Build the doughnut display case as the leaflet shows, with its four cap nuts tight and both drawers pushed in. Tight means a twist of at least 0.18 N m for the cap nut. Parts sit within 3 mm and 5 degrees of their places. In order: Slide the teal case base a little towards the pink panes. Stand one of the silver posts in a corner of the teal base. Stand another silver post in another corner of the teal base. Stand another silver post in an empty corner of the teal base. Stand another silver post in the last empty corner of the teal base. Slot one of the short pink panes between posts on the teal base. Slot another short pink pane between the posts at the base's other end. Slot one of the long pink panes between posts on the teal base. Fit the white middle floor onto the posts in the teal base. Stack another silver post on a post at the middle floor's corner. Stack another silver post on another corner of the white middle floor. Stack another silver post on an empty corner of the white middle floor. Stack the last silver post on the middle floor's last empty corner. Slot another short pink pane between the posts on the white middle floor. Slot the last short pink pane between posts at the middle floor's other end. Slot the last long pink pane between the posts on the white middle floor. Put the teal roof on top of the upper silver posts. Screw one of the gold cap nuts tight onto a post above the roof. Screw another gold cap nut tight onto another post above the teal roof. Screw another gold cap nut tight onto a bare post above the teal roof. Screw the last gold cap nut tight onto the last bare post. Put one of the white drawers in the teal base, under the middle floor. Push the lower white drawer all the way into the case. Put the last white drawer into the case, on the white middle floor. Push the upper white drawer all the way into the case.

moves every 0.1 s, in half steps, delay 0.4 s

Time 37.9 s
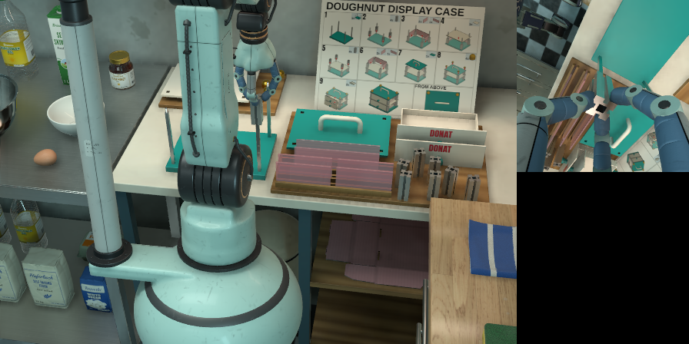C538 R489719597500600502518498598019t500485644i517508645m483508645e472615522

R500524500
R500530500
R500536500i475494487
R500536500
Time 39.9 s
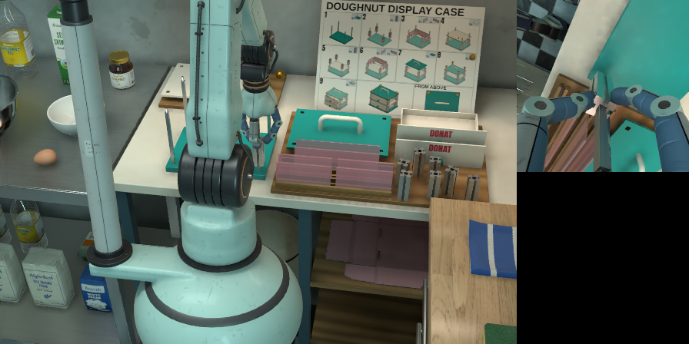C538 R490749597500600502518498598019t500485644i517508645m483509645e477619543

R500504500
R498506500
R498506500
R498506500
R500498500
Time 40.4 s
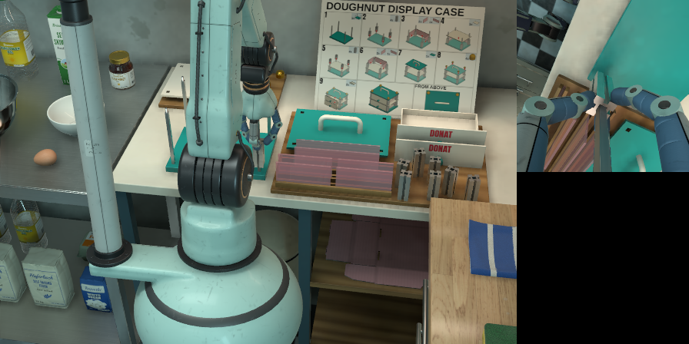C538 R490750597500600503518498598019t500485644i517508645m483509645e477619543

hold
hold
hold
hold
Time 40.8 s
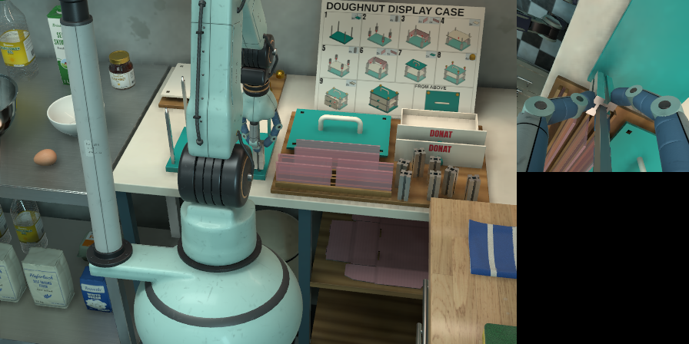C538 R490751597500600502518498598019t500485644i517509645m483509645e477619544

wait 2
R500502500t500505497i474494486
hold
R500504502
R500504502
R500504500
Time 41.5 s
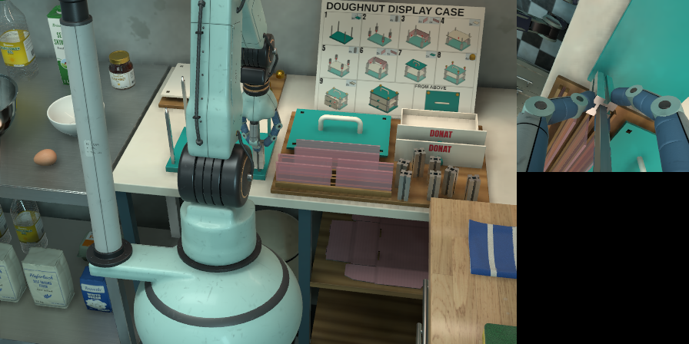C538 R490751597500600503518498598019t500485644i517509645m483509645e477619544

R500504500
R500506500
hold
R500504500
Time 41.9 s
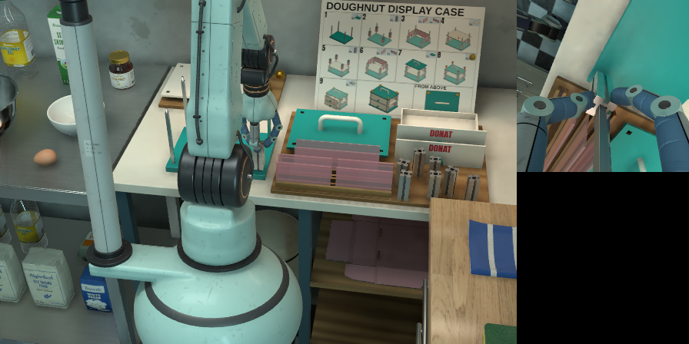C538 R490751597500600503518498598019t500485644i517508645m483509645e478619545

R500504500
R500506500
R500506500
R500500500t500505498i475495486m528494484
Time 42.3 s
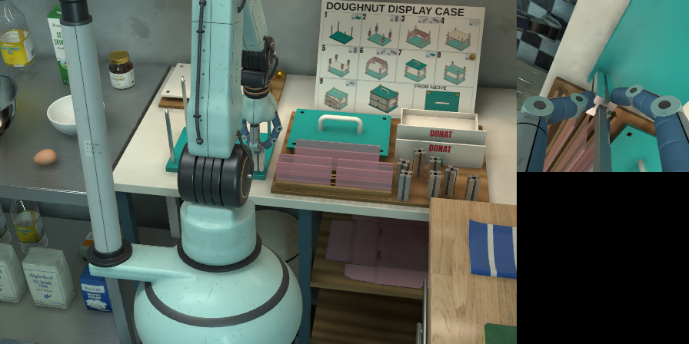C538 R490752597500600503518497598019t500485644i517508645m483509645e478620546

hold
hold
hold
hold
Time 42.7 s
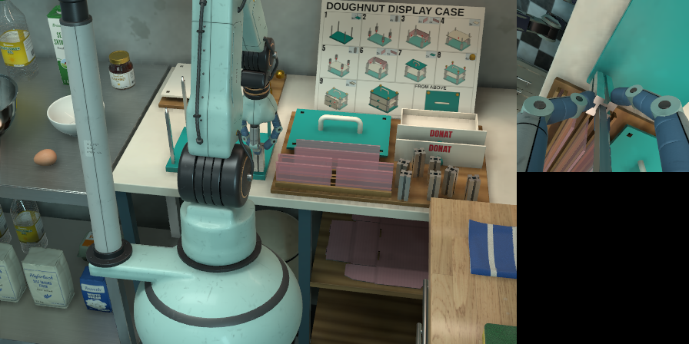C538 R490753597500600503518497598019t500485644i517508645m483509645e478620546

hold
R500500500t500504498i478495488m524494486
Rt500502499i490498496m511497495
Rt500499500i501500500m499500500
R500500500t500497500i502502500m498501500
Rt500495500i503503500m497502500
Rt500489501i507506500m493506500
Rt500486503i507506501m493506501
Rt500485503i504503501m495504501
R500500500t500495502
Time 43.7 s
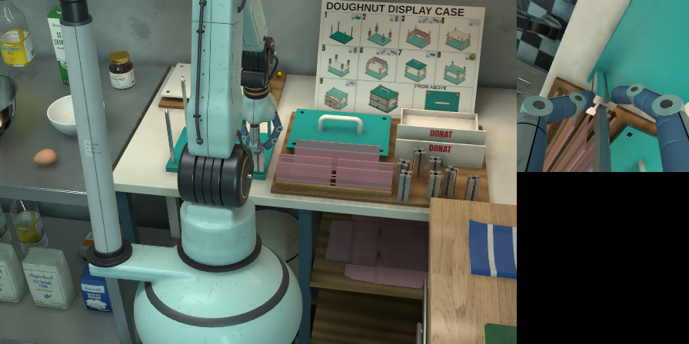C538 R490752597500600503518498598024t500483644i520509646m481509646e478620546

R500498500
R500482500t500502500
R500462502
R500438502
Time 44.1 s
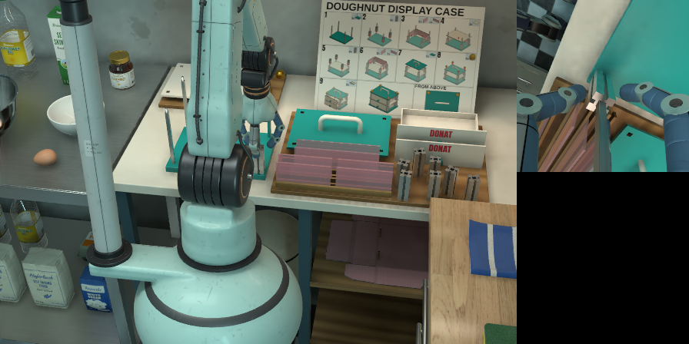C538 R490752597500600503518498598044t500468647i526515646m475515646e478620546

R500420500t500501500
R500412498
R502416500
R516432499
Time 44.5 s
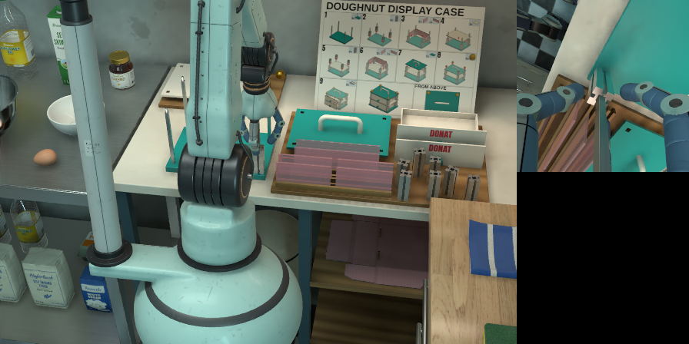C538 R490747597500600503518497598044t500469647i526515647m474515646e476618539

R532450498500498500500
R554476496500496500500
R572496495498494498500
R582512495498494498500
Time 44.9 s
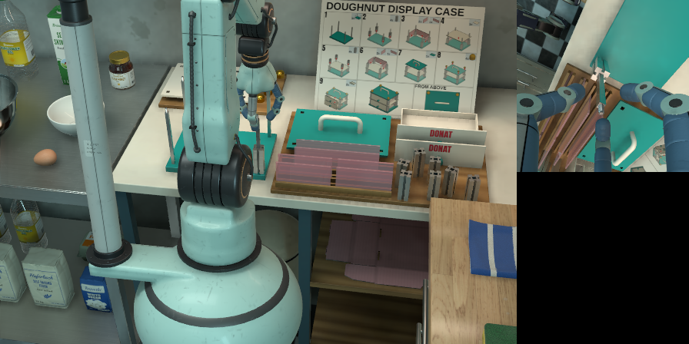C538 R490729597500600503518497598043t500470647i526515647m474515647e473615526

R586518496498494498500
R588520496500494498500
R590520494500494498500t500501500
R590518492498494498500
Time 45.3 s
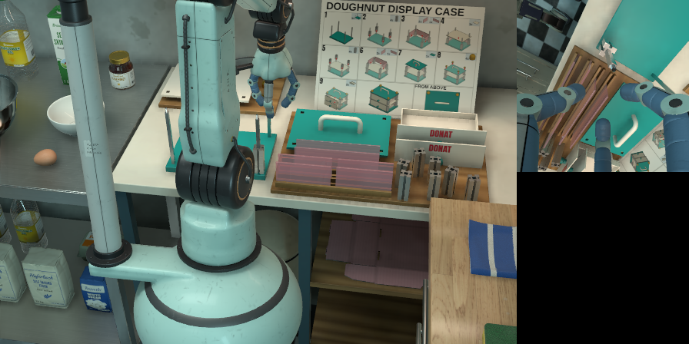C538 R503724596500600503515497599043t500470647i526515647m474515647e474615528

R590520492498492498500
R588520494500492498500
R588518494500494498500
R586518496500494498500
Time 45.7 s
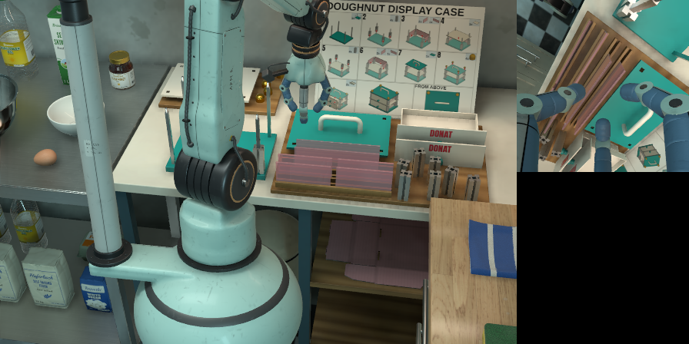C538 R522728595499600502511498599043t500471647i526515647m474515647e480617537

R586518496500494498500t500501500i499500500m501499500
R586520496498494498500
R588520496498494498500
R588520494500494498500
